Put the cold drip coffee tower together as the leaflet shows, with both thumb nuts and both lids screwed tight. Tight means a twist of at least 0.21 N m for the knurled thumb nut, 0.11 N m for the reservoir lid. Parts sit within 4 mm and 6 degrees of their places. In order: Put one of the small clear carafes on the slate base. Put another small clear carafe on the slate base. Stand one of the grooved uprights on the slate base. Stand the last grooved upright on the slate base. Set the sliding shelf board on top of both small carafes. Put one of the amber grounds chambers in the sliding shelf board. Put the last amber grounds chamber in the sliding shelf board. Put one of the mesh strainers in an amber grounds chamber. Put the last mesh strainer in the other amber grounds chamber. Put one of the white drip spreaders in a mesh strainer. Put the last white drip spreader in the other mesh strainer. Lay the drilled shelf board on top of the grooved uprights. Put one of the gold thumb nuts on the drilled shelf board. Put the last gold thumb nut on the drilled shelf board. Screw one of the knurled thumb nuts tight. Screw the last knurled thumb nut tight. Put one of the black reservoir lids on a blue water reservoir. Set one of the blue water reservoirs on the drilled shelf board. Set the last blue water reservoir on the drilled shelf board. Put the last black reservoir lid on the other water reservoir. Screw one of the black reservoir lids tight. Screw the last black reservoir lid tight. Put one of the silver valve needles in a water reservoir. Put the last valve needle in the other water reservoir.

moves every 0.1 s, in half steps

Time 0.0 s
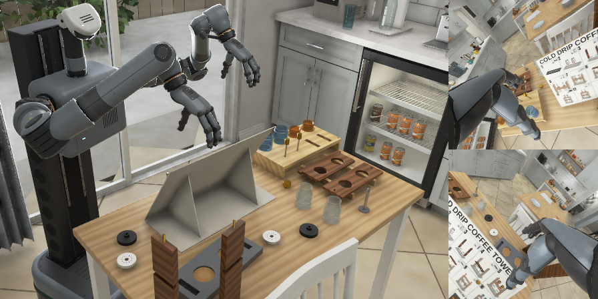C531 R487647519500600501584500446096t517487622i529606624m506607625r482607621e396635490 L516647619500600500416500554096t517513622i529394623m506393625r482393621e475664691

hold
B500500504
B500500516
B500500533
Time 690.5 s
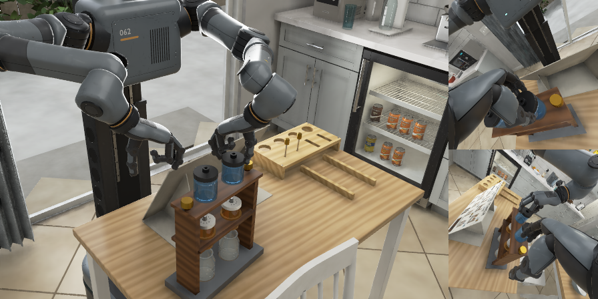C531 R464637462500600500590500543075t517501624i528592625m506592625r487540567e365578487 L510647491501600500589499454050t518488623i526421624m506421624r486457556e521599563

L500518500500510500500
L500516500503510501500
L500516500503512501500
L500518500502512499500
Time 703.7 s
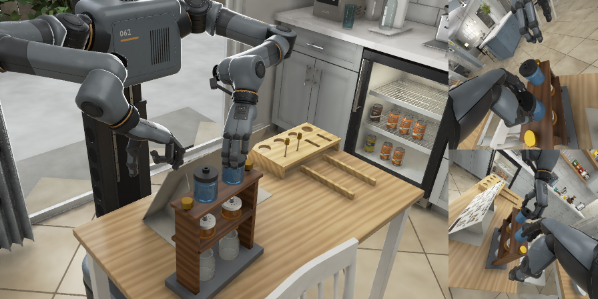C531 R464637462500600500590500543078t517499624i528594625m506594625r487540567e365578487 L509648491500600499517501599044t517485624i526425624m506423624r486457556e547606599

Lt500501500
Lt500501500i500498500m500498500
Lt500501500i500498500m500498500
Lt500504500i500495500m500495500r500501501
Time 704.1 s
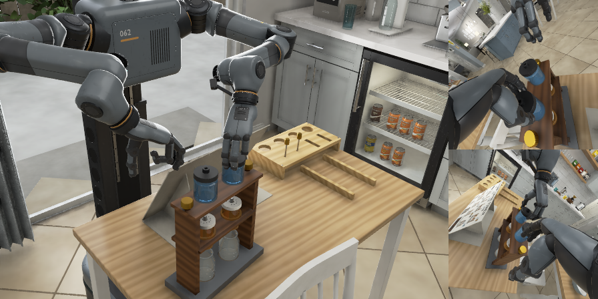C531 R464637462500600500590500543079t517499624i528594625m506594625r487540567e365578487 L509648491500600500517500599050t517488624i526422624m506421624r486457556e547607599

L502500499t500509499i501489500m500490500r500501505
Lt500512499i501487500m500488500r500503506
Lt500507500i501491500m500492500r500502507
Lr500501505
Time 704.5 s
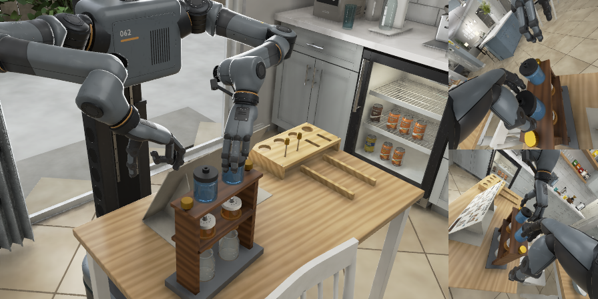C531 R464637462500600500590500543079t517499624i528594625m506594625r487540567e365578487 L509649491500600500517500599073t516499623i528410624m506409624r487460562e547607599

Lr500500504
Lt500499500
L500492500
L500484500
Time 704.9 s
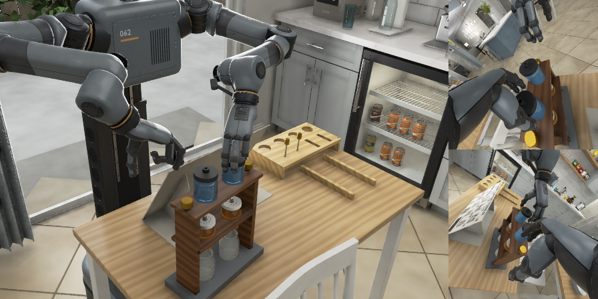C531 R464637462500600500590500543079t517499624i528594625m506594625r487540567e365578487 L509648491500600500517500599073t517498623i528409624m506409624r487460566e547606599

L502472499
L503462501502498499500
R503500501500498500500 L509460514502496499500
R505500502500494500500 L518466528502494499500
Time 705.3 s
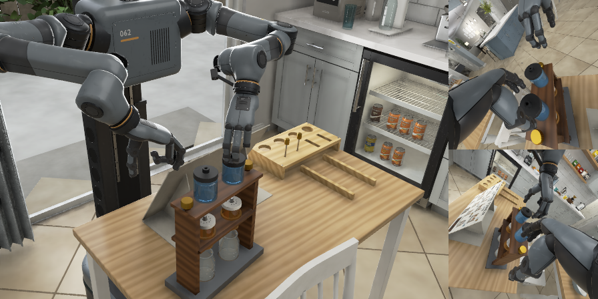C531 R464638462500600500590500543079t517499624i528594625m506594625r487540567e365578486 L510641492500600500516500599073t517498623i528409624m506409624r487460566e547603599

R510500505500488500500 L528478543500494500500
R517500507500482500500 L534492554500492500500
R522500507500478500500 L536498560500492500500
R524500508500474500500 L536500560500492500500
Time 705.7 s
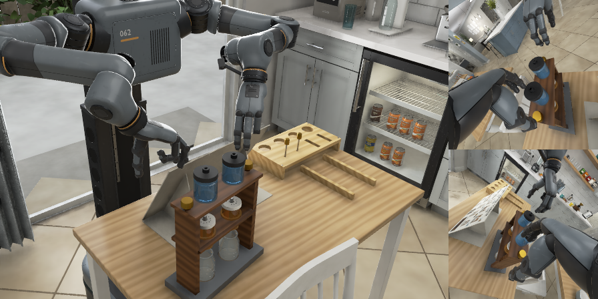C531 R467638463500600500584500554079t517499624i528594625m506594625r487540567e369580484 L517638502501600500510500600073t517498623i528409624m506409624r487460566e551601611

R524500508500470500500 L535500558502492499500
R524500508500470500500 L534500554503492501500e505480564
R524500508500470500500 L530500549501494502500
R527500510500470500500 L526500544500494500500
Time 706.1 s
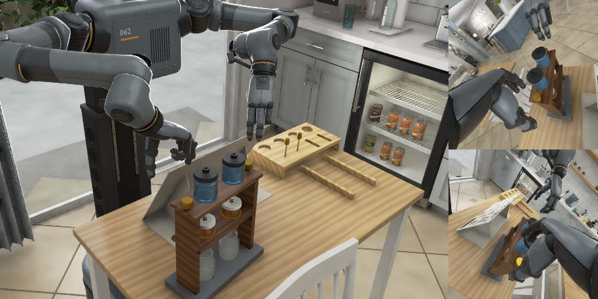C531 R473638465500600501570500572079t517499624i528594625m506594625r487540567e378583480 L524638514500600500504500600073t517498623i528409624m506409624r487460566e552598625

R527500510500468500500 L521500537502494499500
R525500510498468501500 L516498528
R524500508498470501500 L512500521500498500500
R524498507500470500500 L507500514500498500500
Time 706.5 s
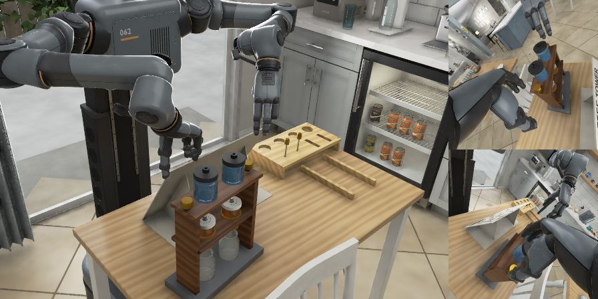C531 R478638467500600500551500586079t517499624i528594625m506594625r487540567e388586478 L528638521500600500501500600073t517498623i528409624m506409624r487460566e551596632

R524498508500468500500
R525500510500468500500 L501500502
R524500508500470500500
R526500508500470500500e552500503
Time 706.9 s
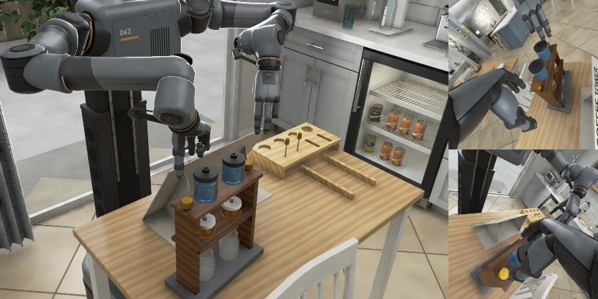C531 R483638469500600500530500596079t517499624i528594625m506594625r487540567e399588478 L528638522500600500501500600073t517498623i528409624m506409624r487460566e551595633

R524500508500470500500 Le500496500
R524500508498472501500
R522498507498476501500
R517502507500478500500
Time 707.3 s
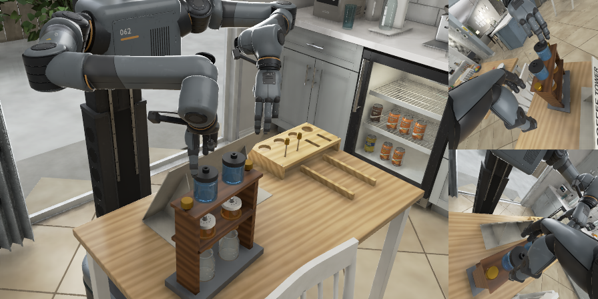C531 R488638470500600500509500600079t517499624i528594625m506594625r487540567e410587479 L528638522500600500501500600073t517498623i528409624m506409624r487460566e551595633

R515498505500482500500
R513500506500486500500
R510500505500490500500
R505500502500492500500
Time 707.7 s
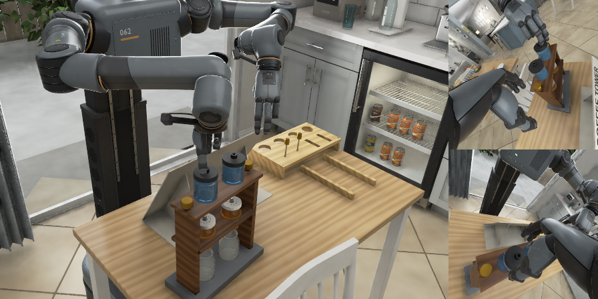C531 R491638471500600500498500600079t517499624i528594625m506594625r487540567e415588480 L528638522500600500501500600073t517498623i528409624m506409624r487460566e551595633

R503498501
hold
hold
hold
R498504501
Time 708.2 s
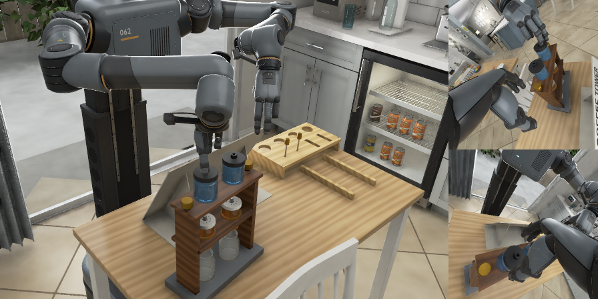C531 R492637471500600500496500600079t517499624i528594625m506594625r487540567e416588480 L528638522500600500501500600073t517498623i528409624m506409624r487460566e551595633

R500510500
R500516500
R500518500
R500520500
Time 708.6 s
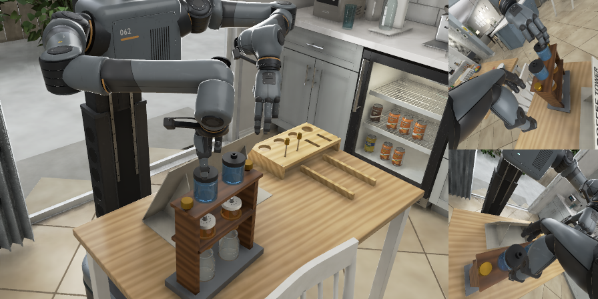C531 R492640471500600500496500600079t517499624i528594625m506594625r487540567e416590480 L528638522500600500501500600073t517498623i528409624m506409624r487460566e551595633

R501522502
R501520502
R501516502
R500510500
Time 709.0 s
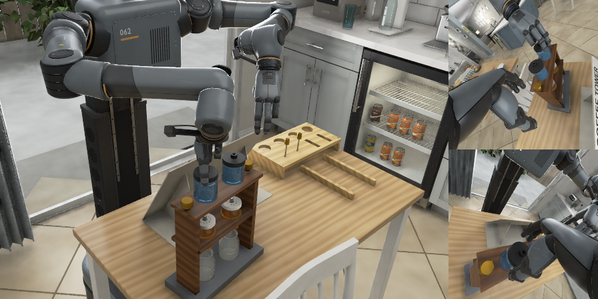C531 R492644472500600500496500600079t517499624i528594625m506594625r487540567e417592480 L528638522500600500501500600073t517498623i528409624m506409624r487460566e551595633

R501506502
R501504502
hold
hold
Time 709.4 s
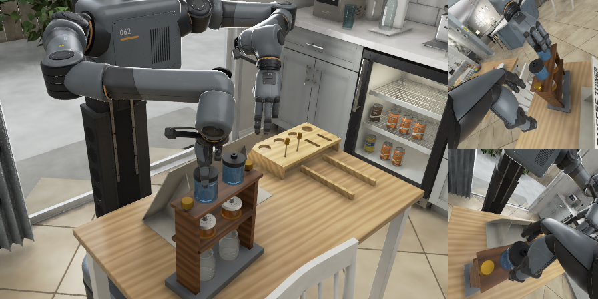C531 R492646472500600500496500600079t517499624i528594625m506594625r487540567e417592480 L528638522500600500501500600073t517498623i528409624m506409624r487460566e551595633

hold
Rt500505500i499494500m500495500
hold
Rt500505500i499494500
Rt500505500i499494500m500495500
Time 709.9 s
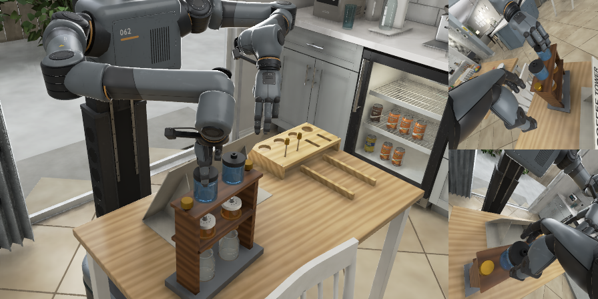C531 R492646472500600500496500600068t517504624i527587625m506589625r487540567e417592480 L528638522500600500501500600073t517498623i528409624m506409624r487460566e551595633

Rt500505500i499494500m500495500
Rt500505500i499495500m500495500
Rt500505500i500495500m500495500
Rt500505500i500495500m500495500
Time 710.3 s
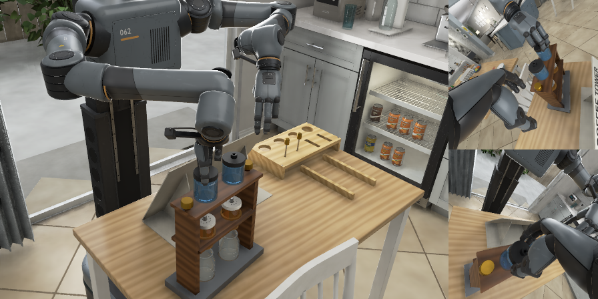C531 R492646472500600500496500600056t517509624i527581625m506583625r487540567e417592480 L528638522500600500501500600073t517498623i528409624m506409624r487460566e551595633

Rt500499500i500495500m500495500
Ri500501500m500495500
Rt500505500i500499500m500498499
Rt501515499i500496500m500497499r500500498
Rt501522498i499491499m500494498r500500497
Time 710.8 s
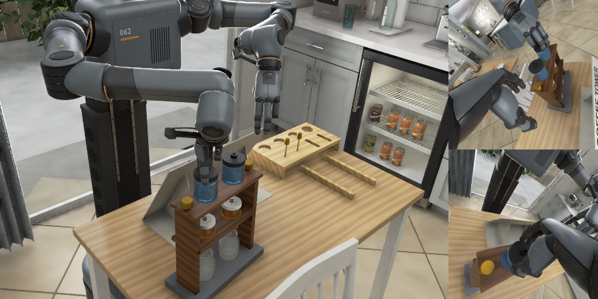C531 R492645472500600500496500600053t517511624i527580625m506581625r487540566e417592480 L528638522500600500501500600073t517498623i528409624m506409624r487460566e551595633

Rm500492498
Rt501520498i499489499m500489498r500500497
R500500500500508500500r500500497
R500502500500524500500
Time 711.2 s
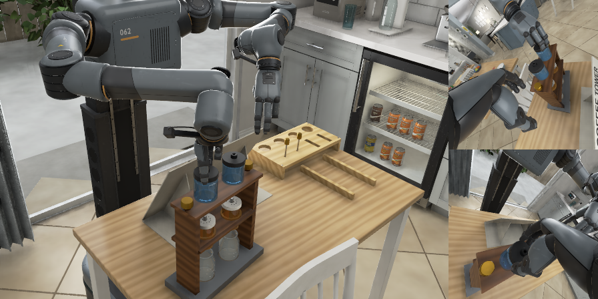C531 R492645472500600500501500600051t517512624i526578625m506580625r487540562e416592480 L528638522500600500501500600073t517498623i528409624m506409624r487460566e551595633

R501504502500536500500r500500497
R500504500500542500500
R500504500500542500500
R500504500502542499500r500501498
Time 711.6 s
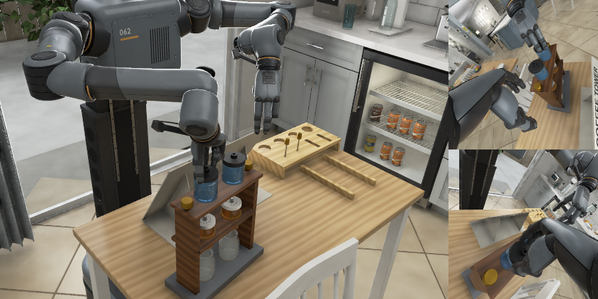C531 R492646472499600500530501595051t516512624i526578625m506580625r487540559e408592478 L528638522500600500501500600073t517498623i528409624m506409624r487460566e551595633

R502504499502542499500
R502504499500542500500 L500500500
R500506500499540498500r500501498
R500506500499540498500
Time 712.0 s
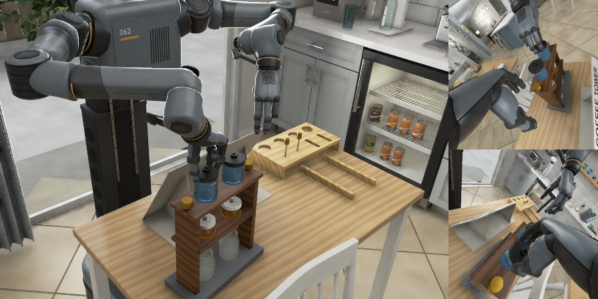C531 R492646472500600500557501582051t516512624i526578625m506580625r487542557e399591478 L528638522500600500501500600073t517498623i528409624m506409624r487460566e551595633

R502504499500542500500
R502504499502542499500
R502506499502540499500
R502506499500540500500
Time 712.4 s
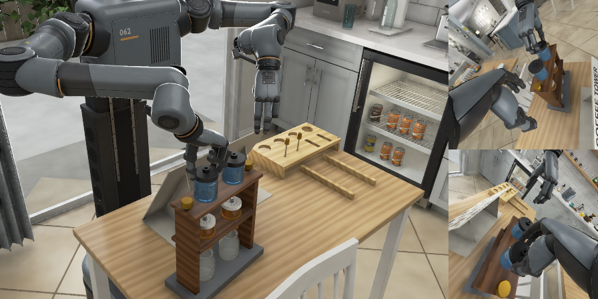C531 R493646473499600500579500561051t516511624i526578625m506580625r486542556e391590478 L528638522500600500501500600073t517498623i528409624m506409624r487460566e551595633

R500504500500542500500
R502504499500542500500
R502506499500540500500
R500506500499540498500
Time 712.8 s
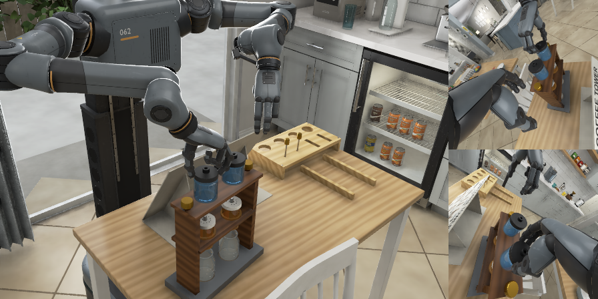C531 R493646473499600500594501535051t516511624i526578625m506580625r486542556e385587479 L528638522500600500501500600073t517498623i528409624m506409624r487460566e551595633

R502504499499540498500
R502506499500542500500
R502506499500542500500
R502504499500540500500
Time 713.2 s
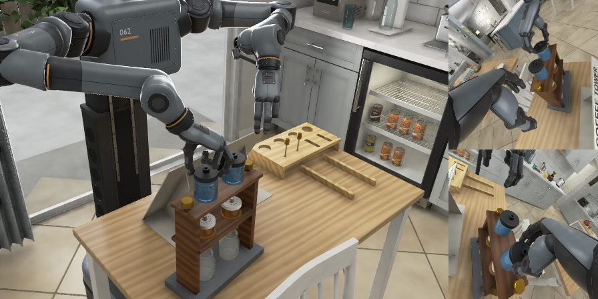C531 R493646473500600500600500505051t516511624i526578625m506580625r486542556e381585479 L528638522500600500501500600073t517498623i528409624m506409624r487460566e551595633

R502506499502540499500
R502506499502542499500t503520497m500491498r500501500
R500506500500542500500
R500506500498540501500
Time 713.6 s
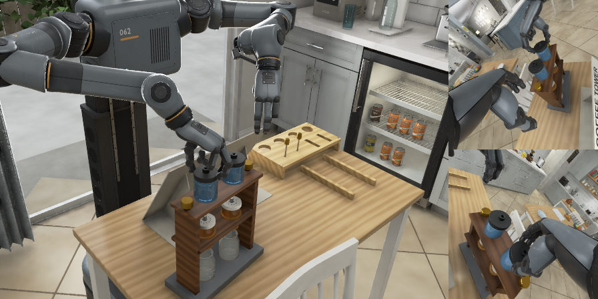C531 R494646473500600501597500475051t517512624i526578625m506580625r486543556e380586480 L528638522500600500501500600073t517498623i528409624m506409624r487460566e551595633

R502506499500540500500
R502506499500542500500
R502506499500542500500
R502506499500542500500
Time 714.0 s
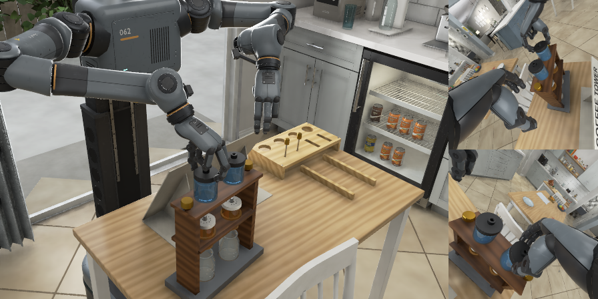C531 R494646472500600501585500447051t517512623i526578625m506580625r486543556e382588479 L528638522500600500501500600073t517498623i528409624m506409624r487460566e551595633

R502504499500540500500
R502506499500540500500
R502506499500542500500
R502504499500542500500
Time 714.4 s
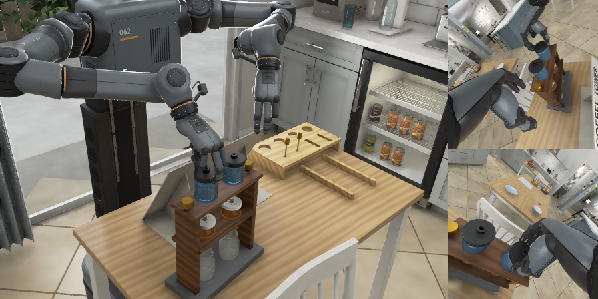C531 R494646472501600501565500424051t517512623i526578625m506580625r486543556e386591478 L528638522500600500501500600073t517498623i528409624m506409624r487460566e551595633

R502506499499542503500
R502506499499540503500
R502506499500540500500
R502504499500542500500
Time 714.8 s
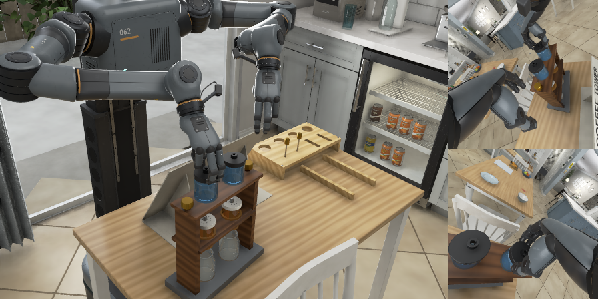C531 R494646472501600501540500408051t517512623i526578625m506580625r486543556e392593478 L528638522500600500501500600073t517498623i528409624m506409624r487460566e551595633

R502504499501542502500
R501506497501542502500
R502506499501540502500
R500504500500540500500
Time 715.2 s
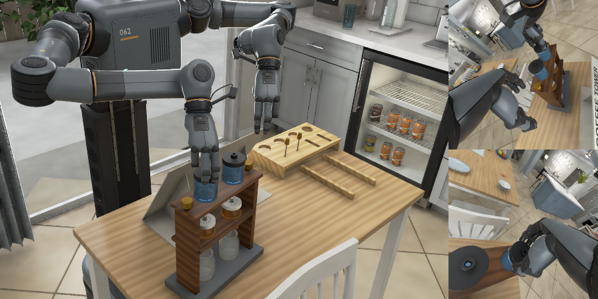C531 R494646472501600501511501401051t517512623i526578625m506580625r486543556e400595478 L528638522500600500501500600073t517498623i528409624m506409624r487460566e551595633

R502504499500542500500
R502506499501542502500
R502506499499540503500
R502504499501540502500
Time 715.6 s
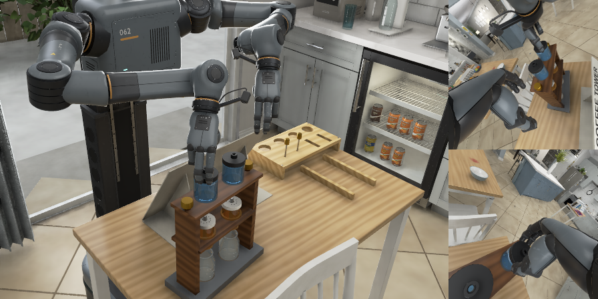C531 R494646471501600500480500402050t517512623i526578625m506580625r486543556e408598479 L528638522500600500501500600073t517498623i528409624m506409624r487460566e551595633

R502504499501532502500
R502504499500516500500
hold
hold
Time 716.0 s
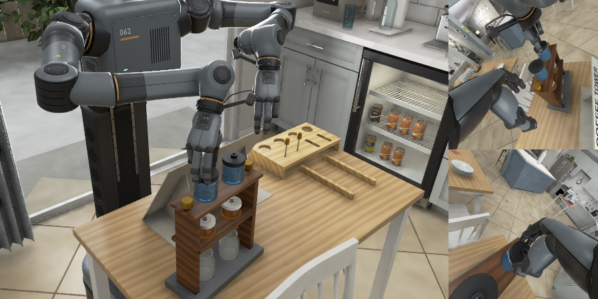C531 R494646471501600500470500405050t517512623i526578625m506580625r486543556e411599479 L528638522500600500501500600073t517498623i528409624m506409624r487460566e551595633

R500500500t502515499i499493499m500493499
Rt501505500i500498500m500498500
Rt500499500i500501500m500501500
Rt500499500i500501500m500501500
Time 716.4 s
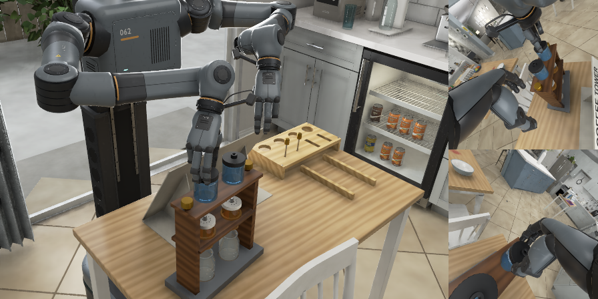C531 R494646471501600500470500405054t517510624i526579625m506581625r486543556e411599479 L528638522500600500501500600073t517498623i528409624m506409624r487460566e551595633

Rt500499500i500502500m500502500
Rt500498500i500502500m500502500
Rt500495500i501507500m500506500r500499502
Rt500491500i501511500m500510500r500499505
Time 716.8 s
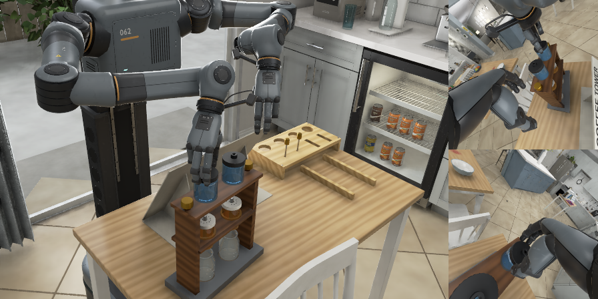C531 R494646471501600500470500405062t517507624i527584625m506586625r486543557e412599479 L528638522500600500501500600073t517498623i528409624m506409624r487460566e551595633

Rt500494500m500508500r500499505
Rm500504500r500499505
R500500500500498500500r500499505
R500500500500490500500r500499504e492484496
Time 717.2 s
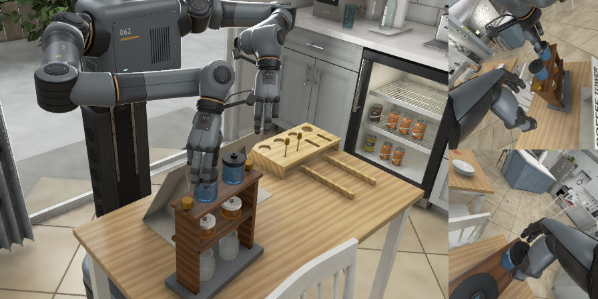C531 R494646471501600500471501404073t516502624i528591625m506592625r487541564e411599479 L528638522500600500501500600073t517498623i528409624m506409624r487460566e551595633

R501500502500478500500r500499503e481468494
R501498502500460500500
R499498503500446500500
R497502503500440500500
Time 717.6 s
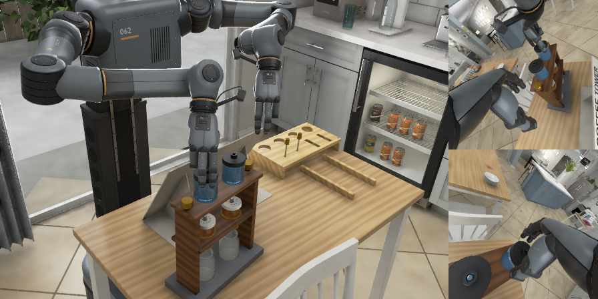C531 R495646472500600500503500400073t516502624i528591625m506592625r487540566e405594478 L528638522500600500501500600073t517498623i528409624m506409624r487460566e551594633

R498500501500440500500
R500500500500440500500
R501498502499440498500
R501498502501442497500
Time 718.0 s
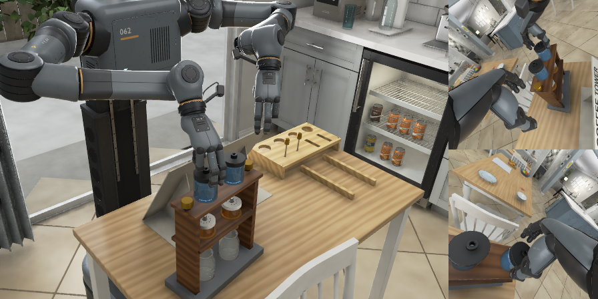C531 R495646472500600500547500412073t516502624i528591625m506592625r487540566e393593478 L528638522500600500501500600073t517498623i528409624m506409624r487460566e551594633

R499500503502442499500
R498500501500440500500
R498500501500440500500
R498500501502440499500
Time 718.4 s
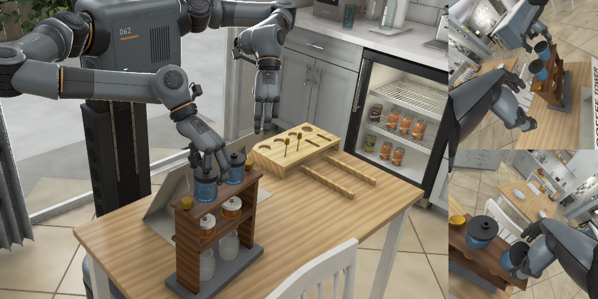C531 R494646472500600500581500441073t516502624i528591625m506592625r487540566e384591479 L528638522500600500501500600073t517498623i528409624m506409624r487460566e551594633

R498498501502440499500
R498500501501440497500
R498500501499440498500
R497498499500440500500
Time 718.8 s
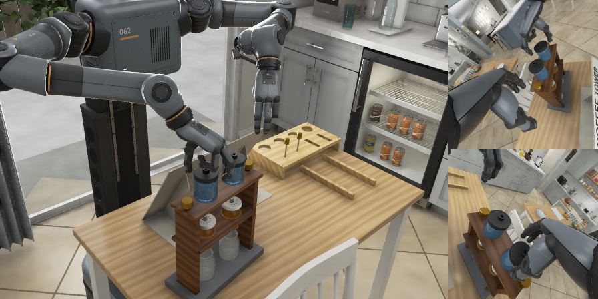C531 R494646473500600500598500482073t516502624i528591625m506592625r487540566e380588480 L528638522500600500501500600073t517498623i528409624m506409624r487460566e551594633

R498498501500440500500
R498500501500440500500
R496500501500440500500
R498498501500440500500
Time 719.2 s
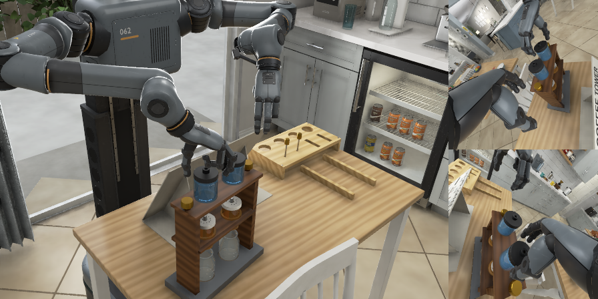C531 R493646473500600500597500526073t516502624i528591625m506592625r487540566e382588479 L528638522500600500501500600073t517498623i528409624m506409624r487460566e551594633

R498500501501438502500
R498502501501438502500e542514494 Le501500502
R500502500500440500500
R499498498500440500500
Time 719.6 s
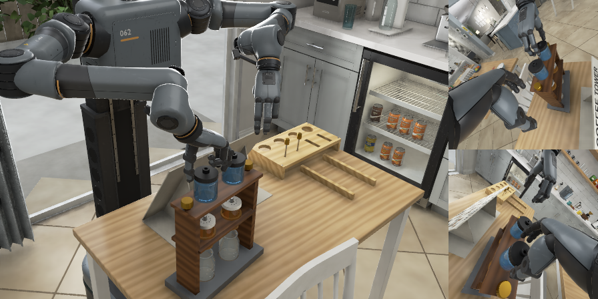C531 R493646473500600500575500566073t516502624i528591625m506592625r487540566e390591478 L528638522500600500501500600073t517498623i528409624m506409624r487460566e551595633

R497498499500440500500
R497500499500440500500
R497500499499440503500e560506502
R499500498499440503500
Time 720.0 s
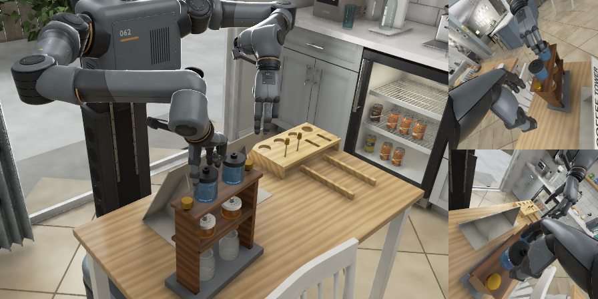C531 R492646472500600500539500592073t516502624i528591625m506592625r487540566e402594478 L528638522500600500501500600073t517498623i528409624m506409624r487460566e551595633

R502500499498438501500e567498508
R500500500498440501500 Le500502500
R499500498498444501500e557492512
R497502499499466503500
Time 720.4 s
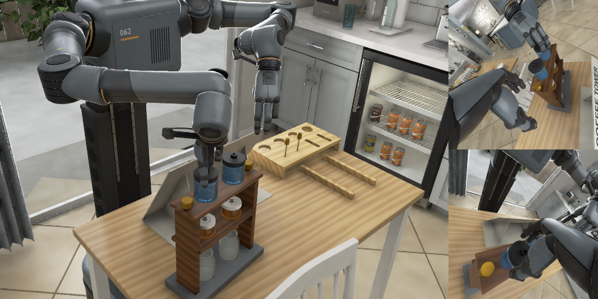C531 R492646472500600500498500600073t516502624i528591625m506592625r487540566e415594480 L528638522500600500501500600073t517498623i528409624m506409624r487460566e551595633

R500498500498488501500
R498502501
hold
hold
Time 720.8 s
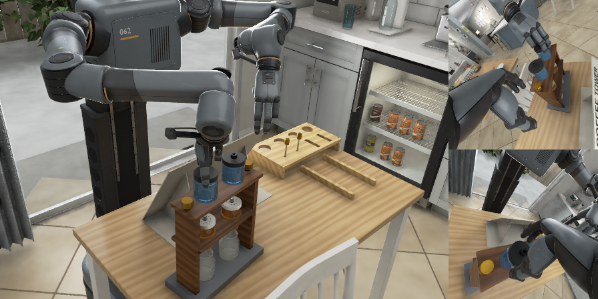C531 R492646472500600500496500600073t516502624i528591625m506592625r487540566e417593480 L528638522500600500501500600073t517498623i528409624m506409624r487460566e551594633

hold
R499500498t500505500i500496500m500495500
R497498497
Rt500505500i500496500m500495500
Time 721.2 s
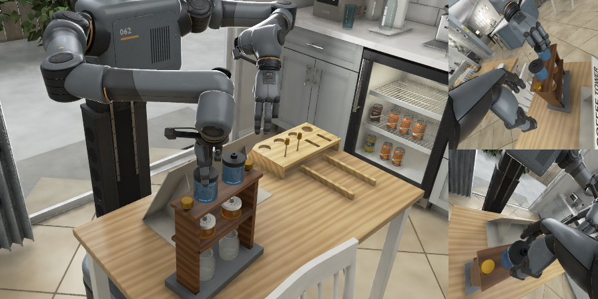C531 R492646471500600499496501600065t516506624i527588625m506587625r487540566e416593480 L528638522500600500501500600073t517498623i528409624m506409624r487460566e551594633

Rt500505500i500496500m500495500
Ri500496500m500495500
Rt500504500i500496500m500495500
Rt500504500i500496500m500495500
Rt500499500i500496500m500500499
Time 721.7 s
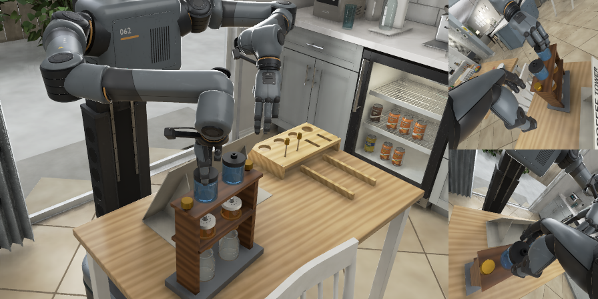C531 R492646471500600499496501600056t517510624i527582625m506582625r487540566e416593480 L528638522500600500501500600073t517498623i528409624m506409624r487460566e551594633

Rt500499500i500496500
Ri500495500
R498502501t501507500i500498500m500497500
R500506500t501520498i500493499m500491499r500500498
